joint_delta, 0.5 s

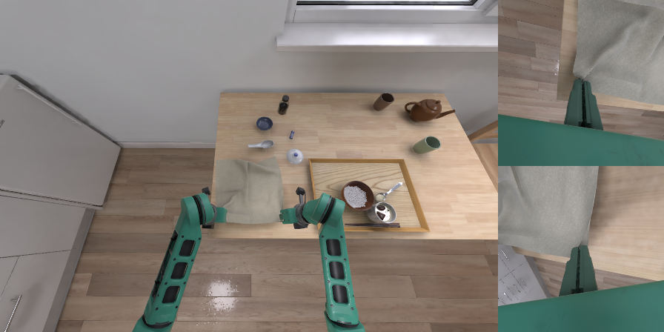R joints -3 -37 34 104 159 123 136, 307 -129 45, 0 37 -93, 15 -92 -36, 1. L joints -17 -45 52 92 142 121 152, 306 129 41, 0 -6 -100, -6 -100 6, 2. Torso joints 428. Base. Head 0 69. Camera 256 0 745, 36 0 -93, 0 -100 0

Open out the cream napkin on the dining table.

R488454450523543394541503 L453472441522512418588503 B500500500
